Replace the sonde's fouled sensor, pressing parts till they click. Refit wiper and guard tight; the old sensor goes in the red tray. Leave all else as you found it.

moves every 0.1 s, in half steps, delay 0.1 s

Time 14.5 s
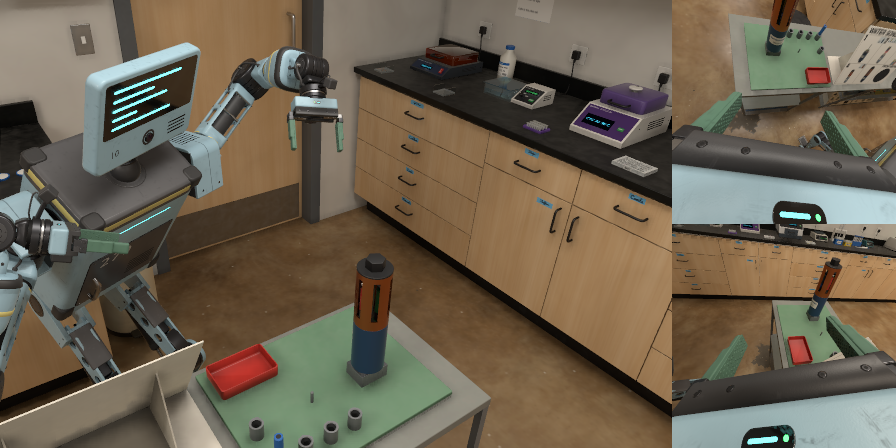C531 R403653484587533537547466418110e342705431 L497641574509573432405486472110e446627668

hold
R500496500 L500496500
R498488501e483484497 L498488501e498490501
R498478501e471470498 L498476501e498478501
R498466501e469460499 L498466501e498468501
R500458500499500498500e473452499 L500458500e497460499
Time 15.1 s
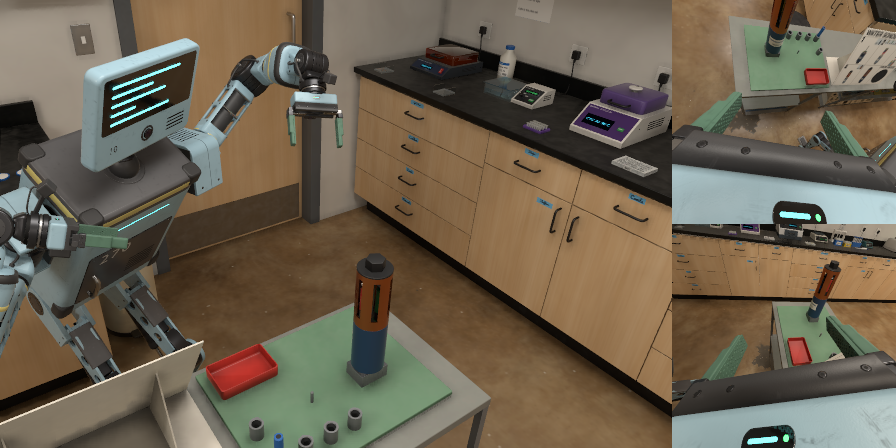C531 R403650484587533537547466418110e339701430 L496637574509573432405486472110e445624668

R500448500e477442497 L500448500499500498500e495454498
R498446501e481440498 L498446501e494452496
R498454501e485448500 L498452501e495456498
R500458500e486454502 L500456500e497458499
R500456500e486454504 L500456500e496456500
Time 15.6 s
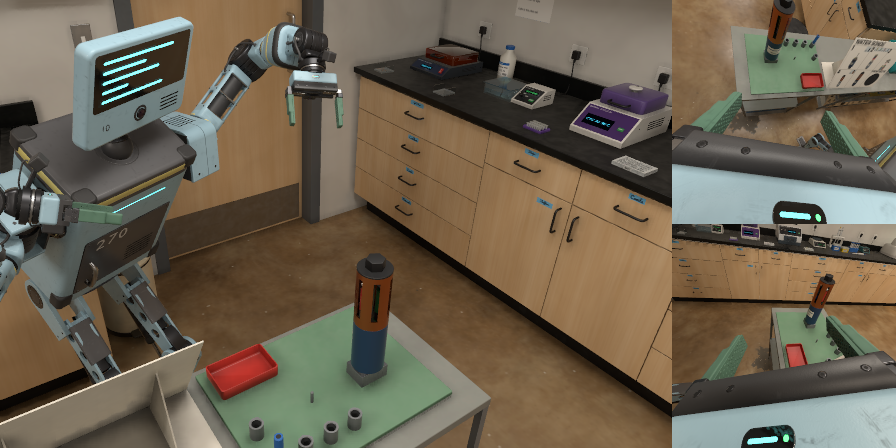C531 R402637484587532536547466419110e333686430 L496624574510572432405487472110e444613667

R498454501e486452504 L498456501e494452501
R498456501e486454504 L499456503e494452501
R498458501499500498500e485456507 L499456503499500498500e494452501
R498458501e485456507 L498456501e492452502
R498458501e485456507 L498458501e494452501
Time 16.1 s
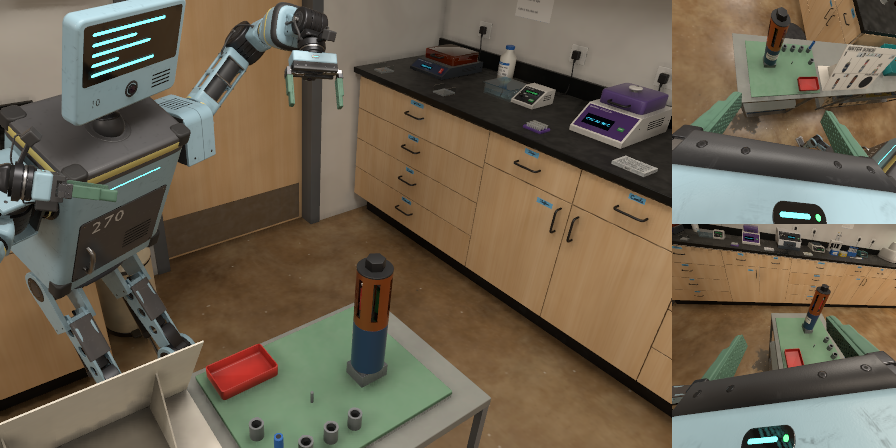C531 R402624484587532537547465419110e330674431 L495612575510572431405487472110e443600667

R500458500e486456509 L498456501e494452501
R501456502e486454509 L498456501e491450500
R499456503e484454509 L498456501e491448500
R498460501e482458513 L500460500e491448500
R498458501499500498500e480456514 L500456500e489446501
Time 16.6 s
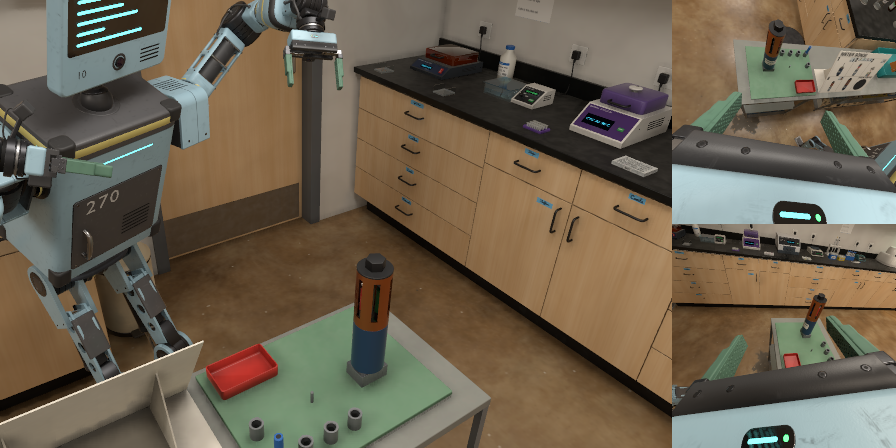C531 R402613485588532536546465419110e326662433 L495600575510572431405487472110e441587667

R500460500e480458514 L500460500e488446499
R500462500e479458516 L500464500e488448497
R502466499501500502500e477458517 L502468499e489448494
R504474498e474462521 L504474498e490452492
R505486496501500502500e473474519 L507488497501500502500e493462490
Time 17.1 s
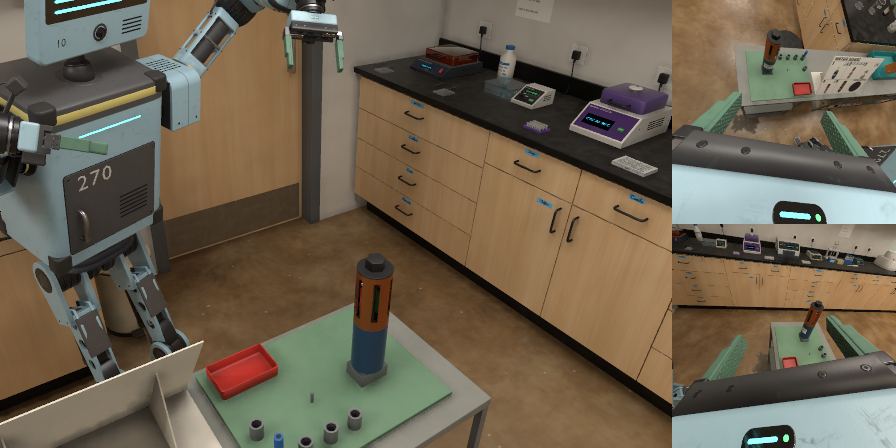C531 R402602485588532537547465419110e320650437 L495589575510572431405487472110e438572666

R506500495502500504500e481486511 L509504496502500504500
R506506495 L509510496
hold
hold
hold
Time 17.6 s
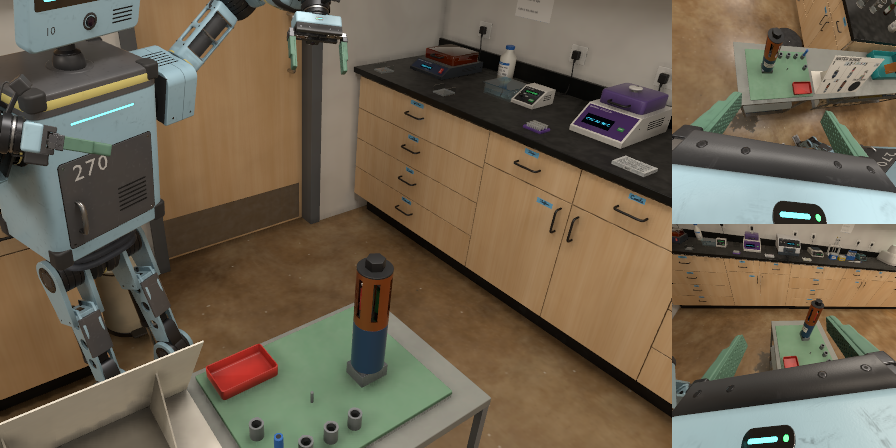C531 R404602483587533537547467418110e316647440 L497590574509573432405486472110e438568663

hold
B501501499
B504504496
B507509493
B511514489
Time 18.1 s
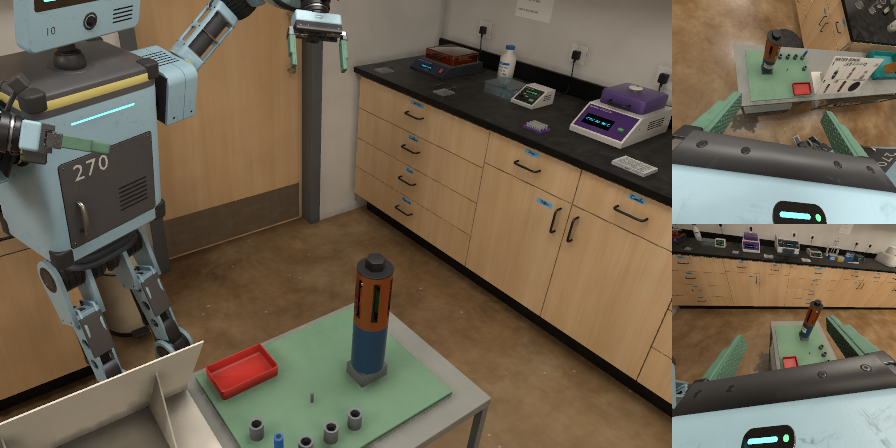C531 R403602483587532536546466418110e317647440 L498589573509573432405486473110e439568663

B514519485
B517522482
B520525480
B524529477
B526532474
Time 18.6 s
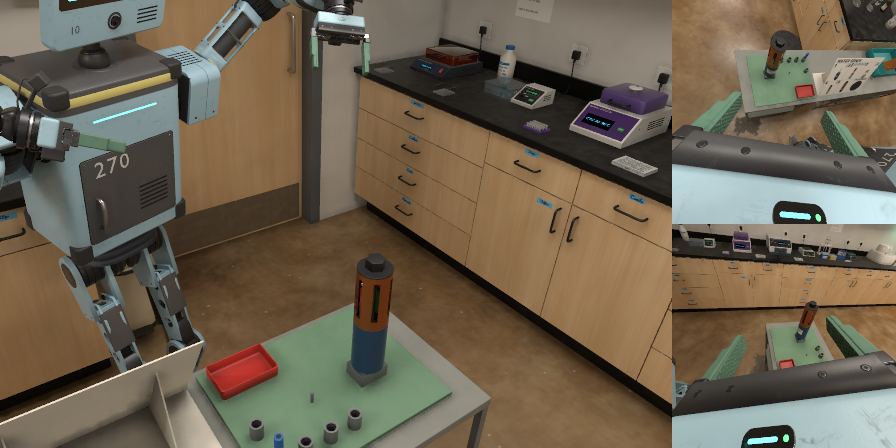C531 R411602485589532531541466415110e321647446 L511589569505573431403486479110e456568662

B528534472
B529535471
B530537470
B530537470
B530537469
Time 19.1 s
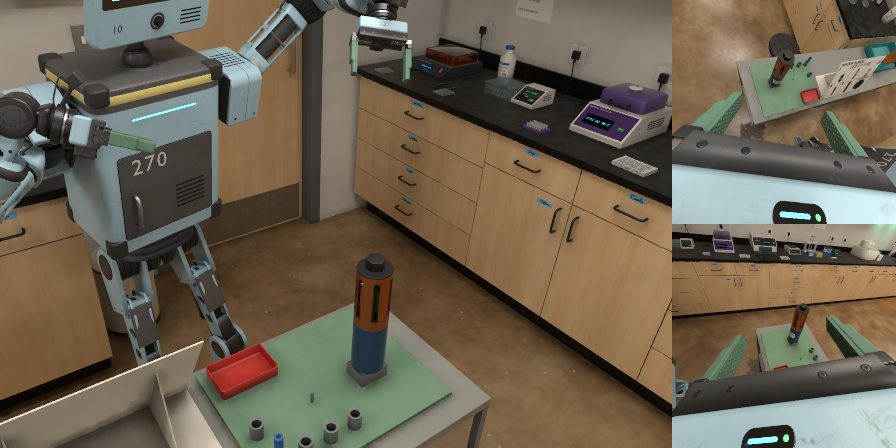C531 R425602486592533521532466411110e331647457 L533589558497573431402486489110e488568658

B530537469
B529536471
B528534472
B526532473
B524529476
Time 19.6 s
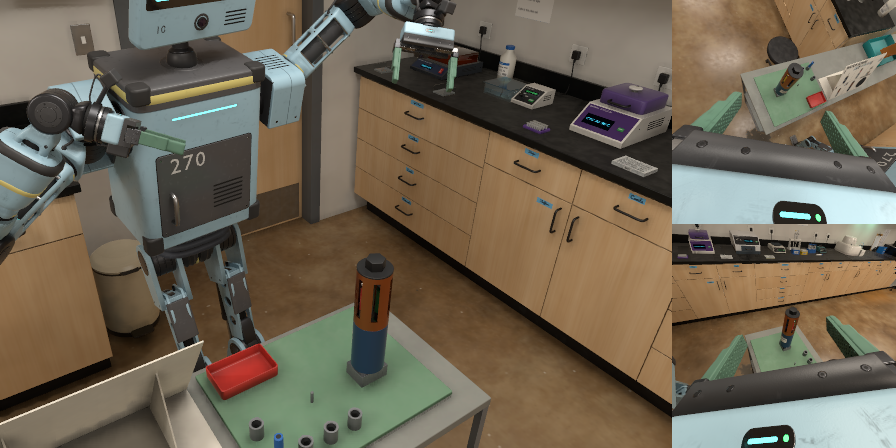C531 R439602486594533510522466409110e343647467 L555589546489572432401486500110e521568649

B522526479
B519523481
B515519484
B511515488
B508511492
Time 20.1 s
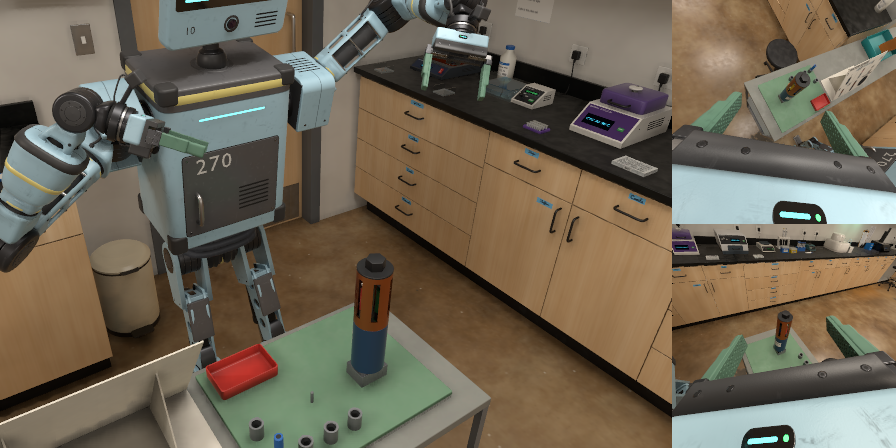C531 R449602484594533504515466407110e351647473 L568590536484573433401486507110e543568641

B505506495
hold
hold
hold
hold
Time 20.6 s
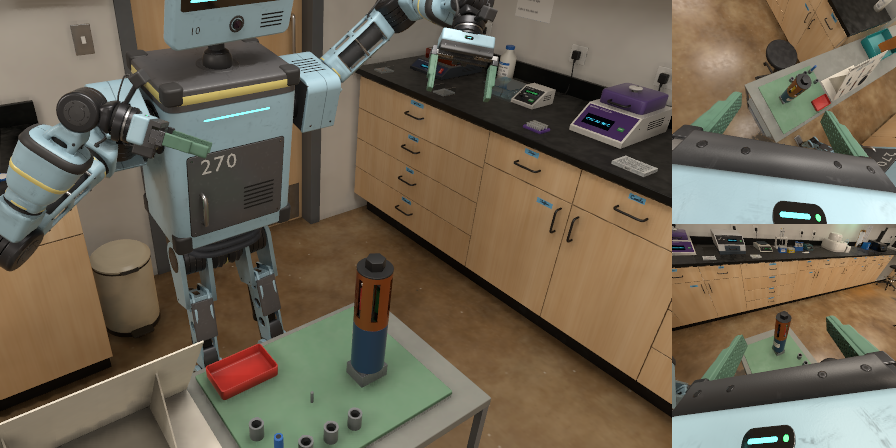C531 R449602484595533503514466407110e353647474 L569589534484573433401486509110e547568639

hold
hold
R500500500
hold
hold
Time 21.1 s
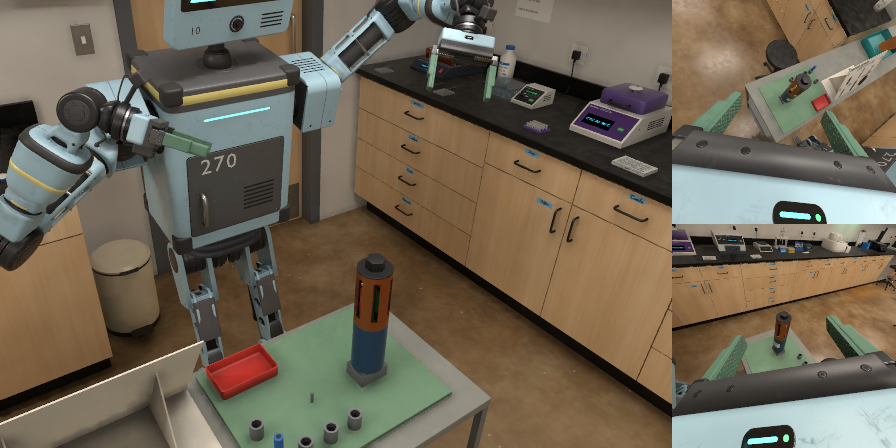C531 R450602484595533503514466407110e353647474 L570589534484572433401486509110e547568639

hold
E498506
E491527
E482556
E474582
E471590
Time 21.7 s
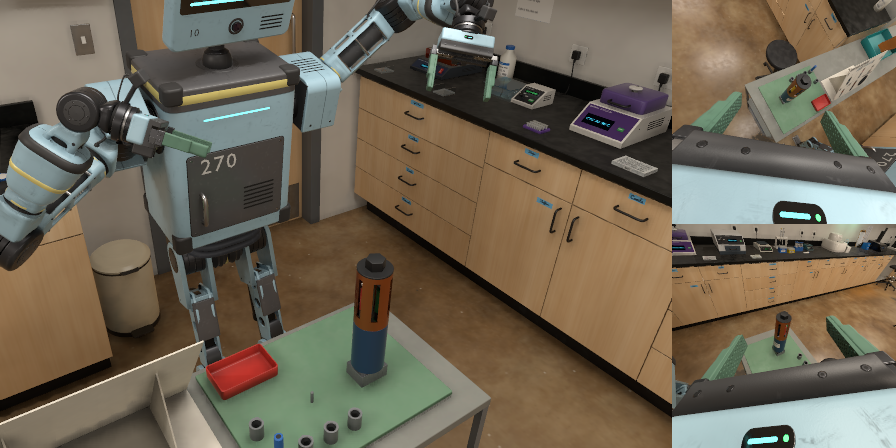C531 R450602484595533503514466407110e353647474 L570589534484572433401486509110e547568639

E476576
hold
hold
hold
hold
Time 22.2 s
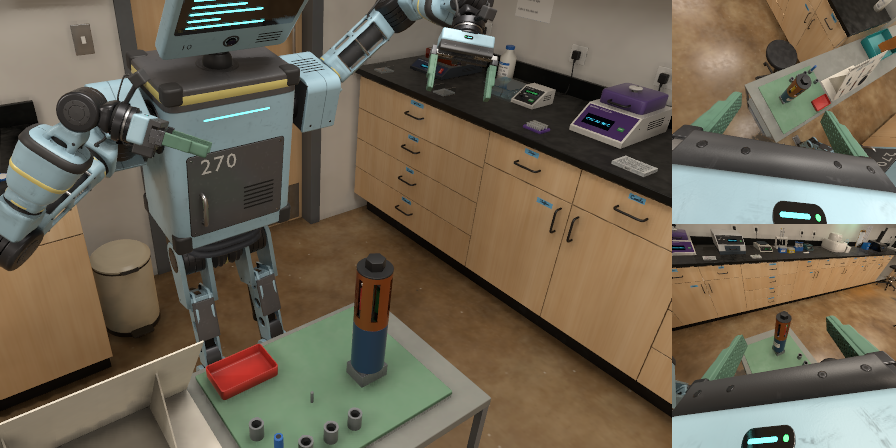C531 R450602484595533503514466407110e353647474 L570589534484572433401486509110e547568639

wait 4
L500498503
L501494506498500499500
L503488510494502498500
L504482515492504497500
L505476521492504497500
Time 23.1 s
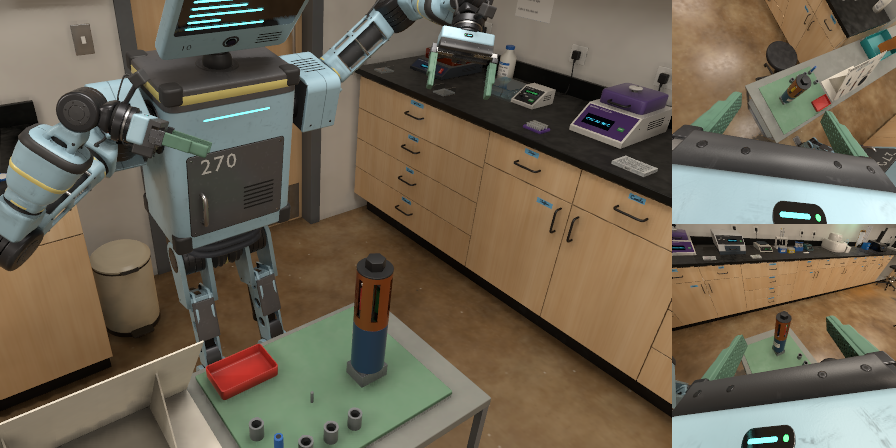C531 R450602484595533503514466407110e353647474 L570588535484571432401487509110e547568640

L504472525490504497500
L503468530486504495500
L504466535485504494500
L505460541482506494500
L506458543480508493500
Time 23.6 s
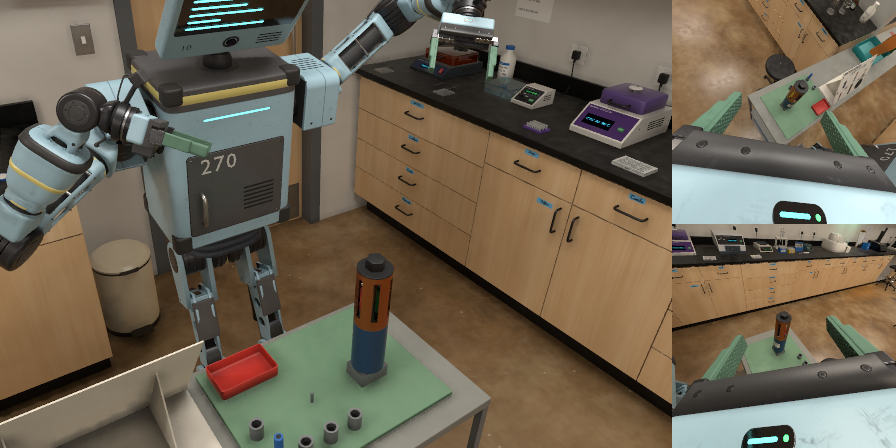C531 R450602484595533503514466407110e353647474 L571580542484564425401492514110e548572648

L503456547477508491500
L501456550477510488500
L499454556477512488500e501540543
L500454559474512489500e502544541
L497456559471512486500e506554539
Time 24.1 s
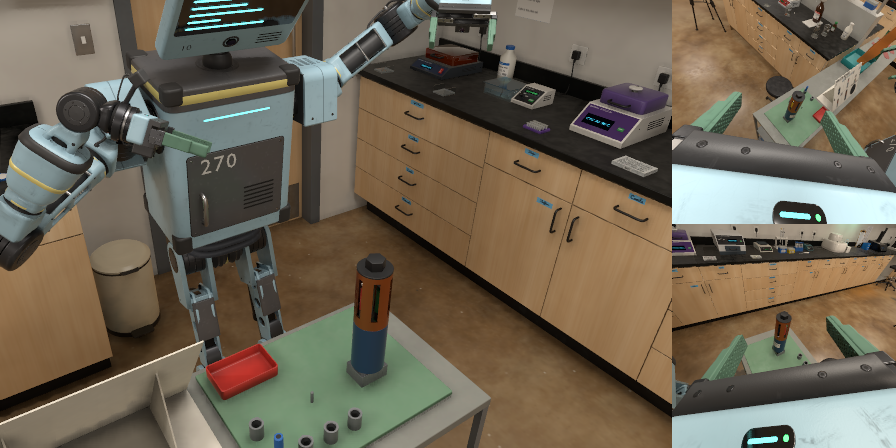C531 R450602484595533503514466407110e353647474 L572568556482549414403505523110e549582660

L494460560471512486500e510562534
L492464556470512491500e513564527
L488470541469512505500e513562519
L485482521471512523500e509552514
L485490504475512539500e507546510
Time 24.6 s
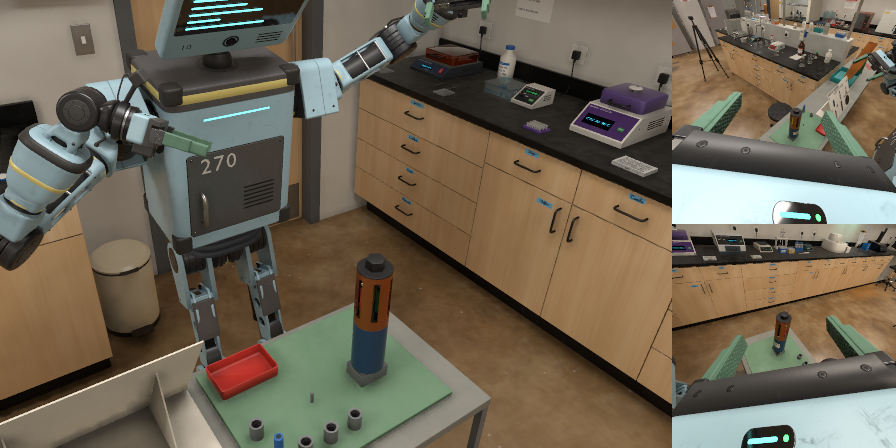C531 R450602484595532503514466407110e353647475 L570558571476524406406520529110e552598668

L484486498475514546500e512550504
L482484497477516550500e513546499
L483484493480518552500e515546493
L483490486483520552500e519546484
L487510471488522548500e523550475
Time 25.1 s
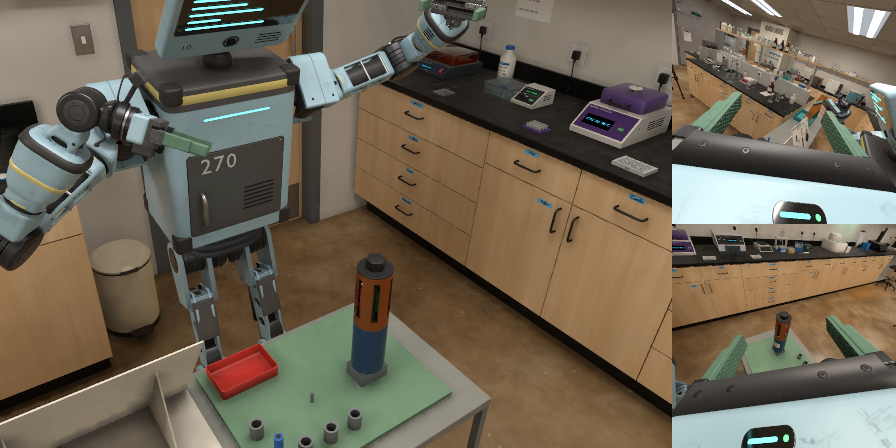C531 R450602484594533503514466407110e353647474 L566554571460490409409488541110e555611669

L490548446498524540500e526552464
L488588420507526532500e533560450
L473598411510530524500e534558438
L451590413512532518500e531548433
L433592412514532518500e526544433
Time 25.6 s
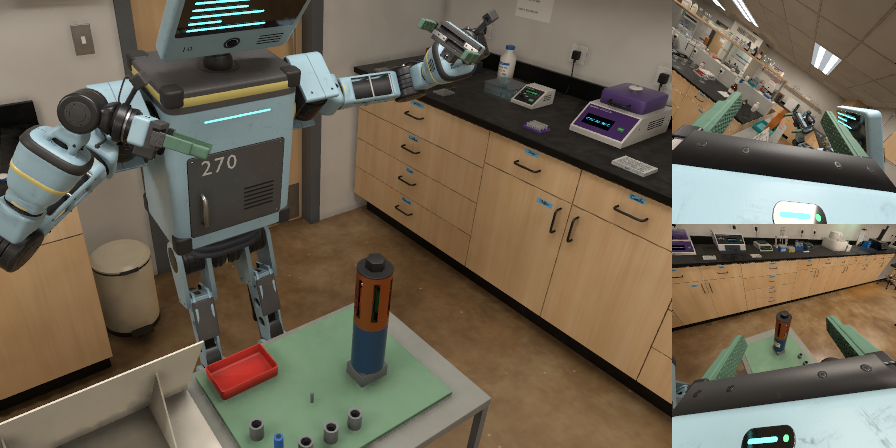C531 R450602484594533503514467407110e353647474 L562569555447473420431459559110e563625658

L428598409517532514500e525544424
L434590411513530502500e523536413
L452586409511526485500e520526401
L462588406511522474500e515518393
L458588408513520468500e509506391
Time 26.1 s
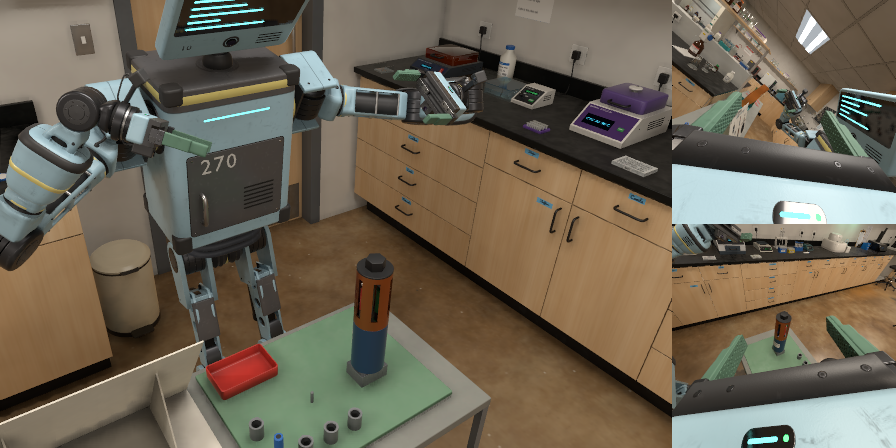C531 R450602484594533503514466407110e353647474 L545593531427480435451448570110e569636636

L449590409516520464500e504496392
L444590413516522460500e497486392
L444592418519522457500e491478393
L445586426520520455500e485470401
L448586435521520454500
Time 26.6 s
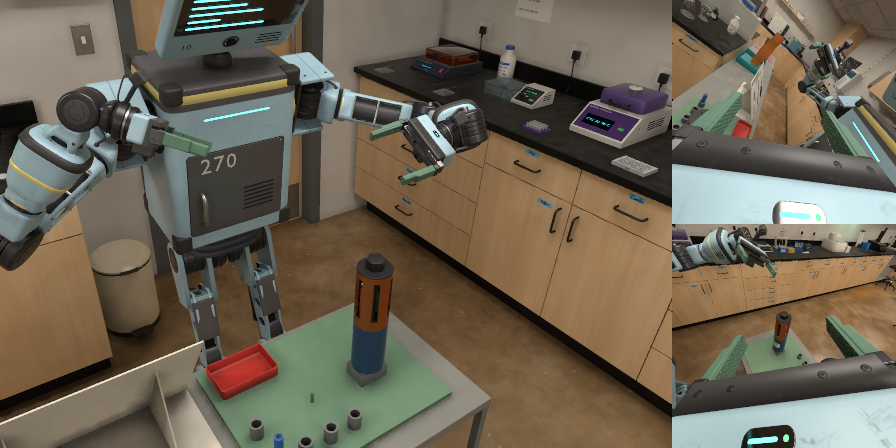C531 R450602484595533502514466407110e353647474 L532617507414515451450455574110e569634606

L456580444521518451500
L465574453519518450500
L475566460519516450500
L483558466519514450500
L494550471517512448500e461448438
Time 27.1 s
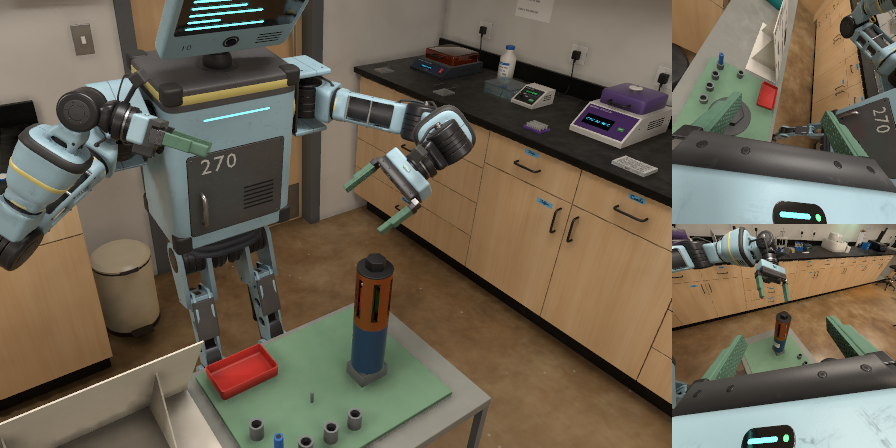C531 R450602484594533502514466407110e353647474 L521638492424559472445465576110e562625582

L503540475516508450500
L510530480515506452500
L513522482515506454500
L518512486513506458500
L519506487511504461500
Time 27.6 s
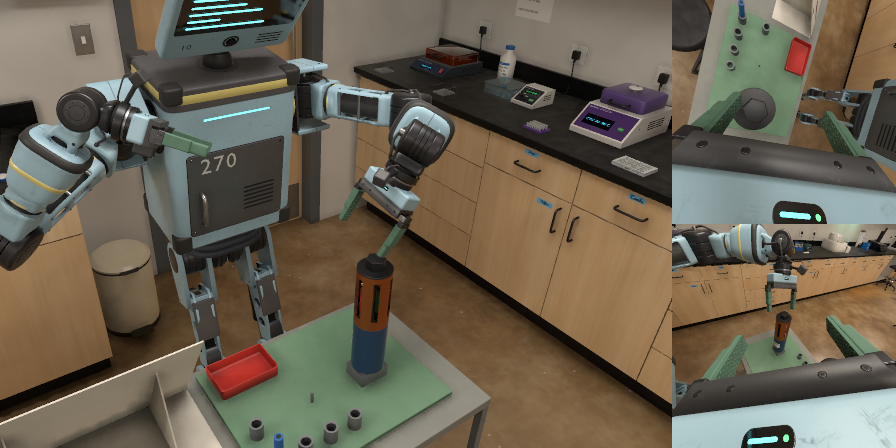C531 R450602484595533503514466407110e353647475 L521648486457590489438480576110e551613567

L520500490510502463500
L519494491507500466500
L520492492505500472500
L516492494505500476500
L513492495504500481500
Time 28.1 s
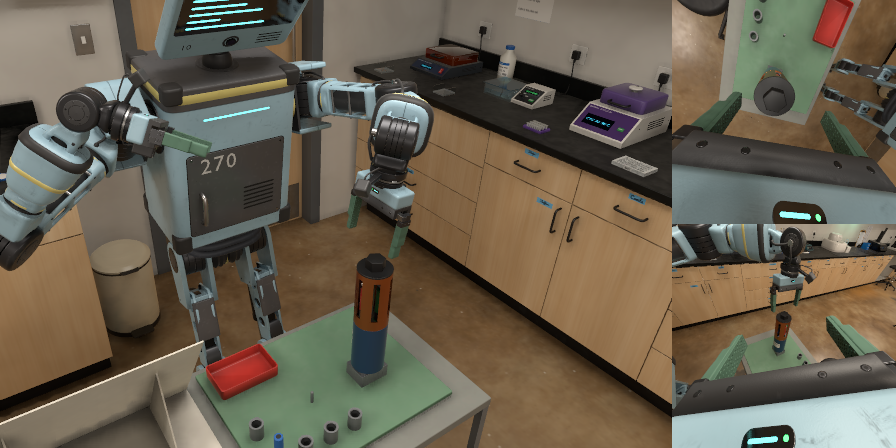C531 R450602484595533503514466407110e353647474 L526648483487599497435494576110e542605560

L510492497503500485500
L508494499503500490500
L504496498502500494500
hold
hold
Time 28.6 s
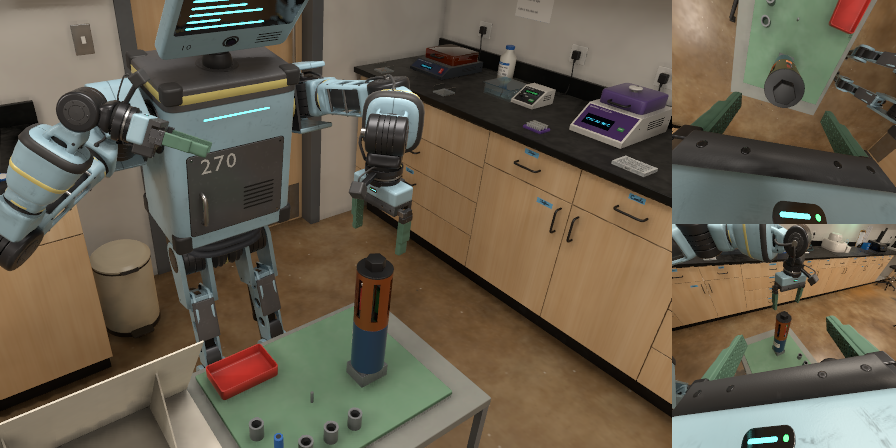C531 R450602484595533503514466407110e353647474 L529646482500600500435500576110e538602558

L500502500500500500494
L499516502
L499532502
L500552500
L500562500498500499488
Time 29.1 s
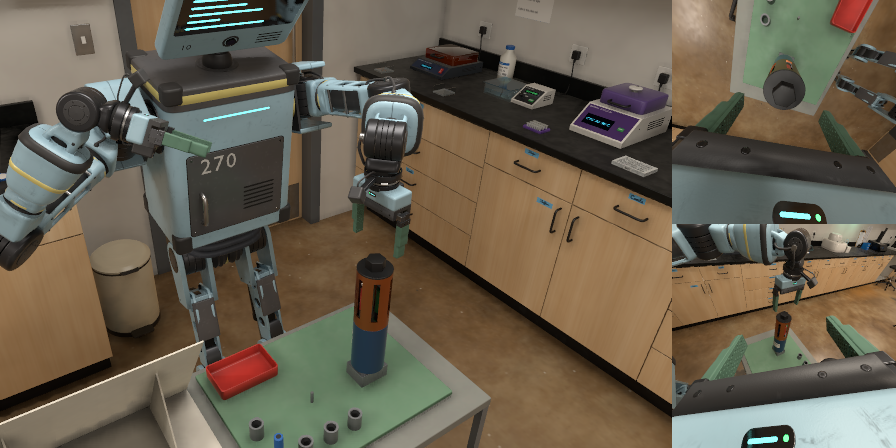C531 R450602484595533503514466407110e353647475 L529650482500600500435500576104e539604558

L499562502
L497550500
L497544500
L500540500
L502538501
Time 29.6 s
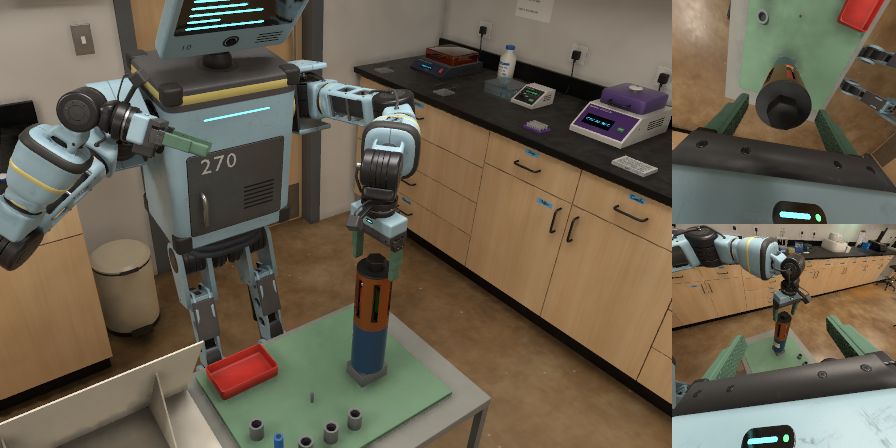C531 R450602484595533503514466407110e353647474 L528664482500600500435500576092e541611558

L500530500
L500516500
L500504500
hold
L500500500500500500470
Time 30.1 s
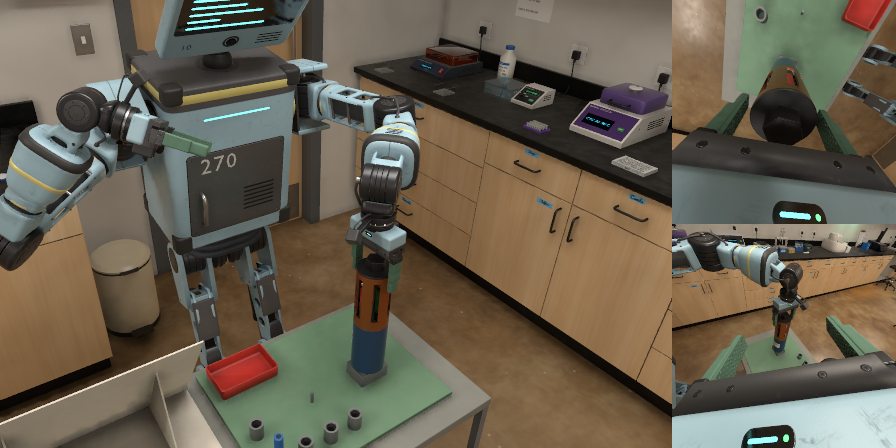C531 R450602484595533503514466407110e353647474 L528670482500600500435500576092e542614558

hold
hold
hold
hold
hold
L500500500500474500500
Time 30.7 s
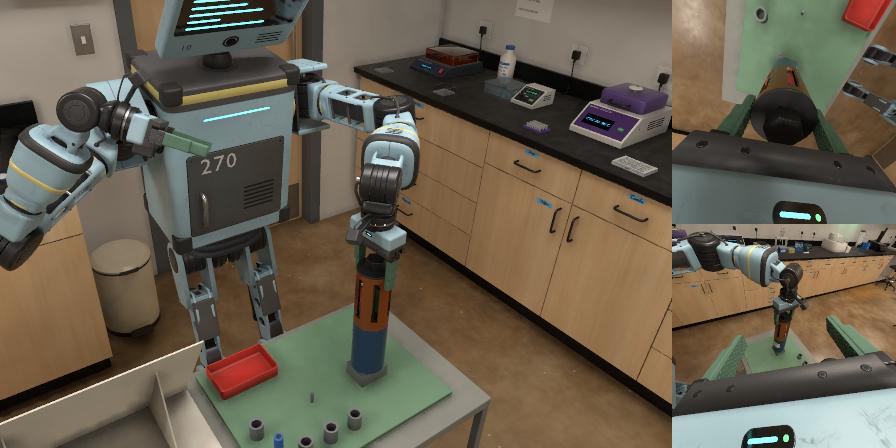C531 R450602484595533503514466407110e353647474 L529671482500600500435500576075e542614558

L500500500500448500500
L500500500500422500500e500488500
L500500500498406499500
L498500499498398499500
L500500500498398499500
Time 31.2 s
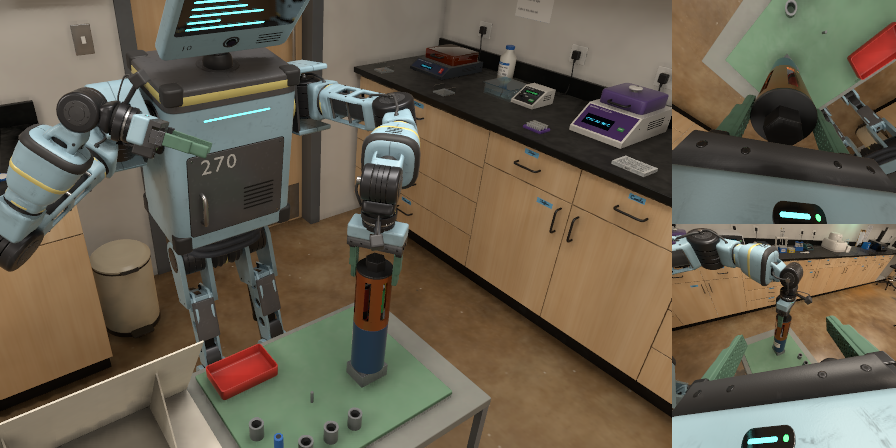C531 R450602484594533503514466407110e353647474 L528670482500600500403500524075e542612558

L500500500498398499500
L500500500498400499500
L500500500498400499500
L500500500500400497500
L500500500500400497500
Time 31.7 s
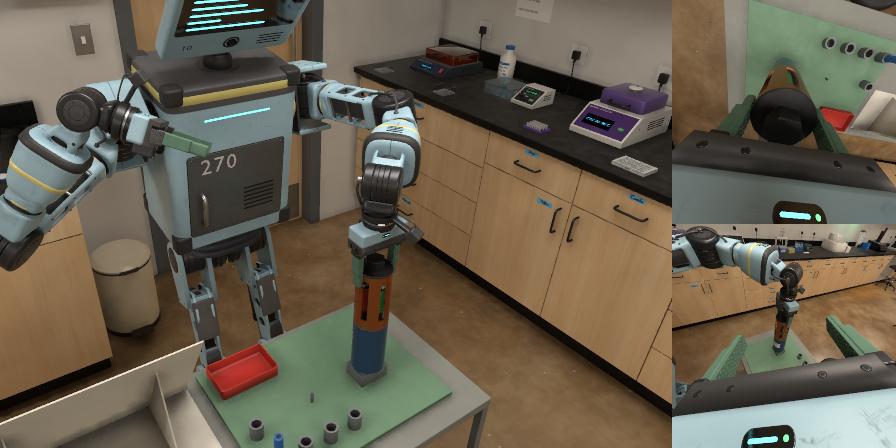C531 R450602484595533503514466407110e353647474 L528670482499600500423499436075e542611558

L500500500500400497500
L500500500500398497500
L500500500500398497500e493486500
L500500500500400497500
L500500500498398499500
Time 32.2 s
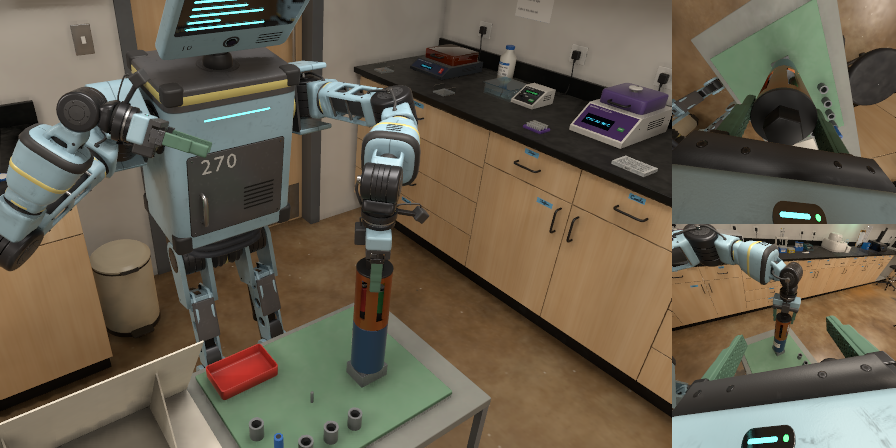C531 R450602484595533503514466407110e353647474 L529670482500600500506500400075e541609558

L500500500500398500500
L498500499500402500500
L498500499498418499500
L498500499498442499514
L501500498498470499512
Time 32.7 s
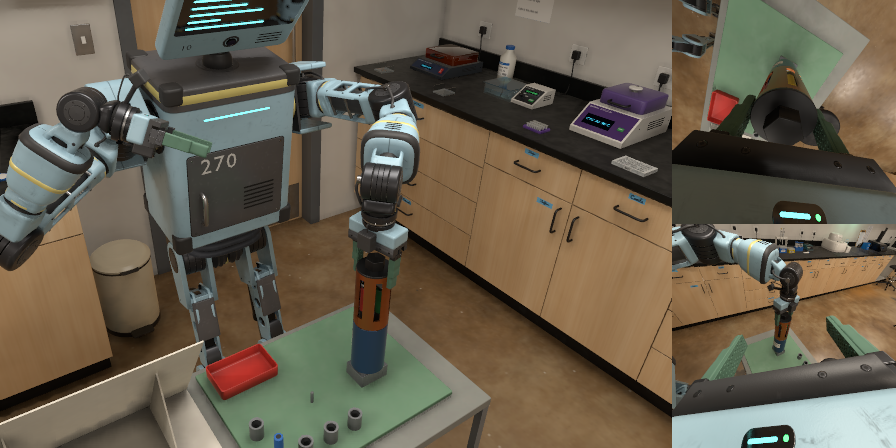C531 R450602484595533503514466407110e353647474 L528670482500600500579500438075e540607558

hold
hold
L500500500500500500500
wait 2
L500500500500526500500
L500500500501556498500
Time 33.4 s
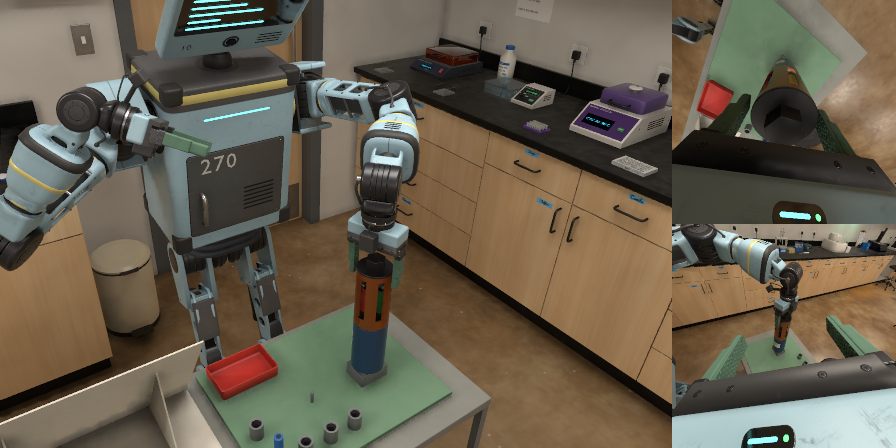C531 R450602484595533503514466407110e353647474 L528670482500600499584500445087e540606558

L500500500503582500500
L500500500502600501500
L500500500502606501500
L500500500500608500500
L500500500500610500500
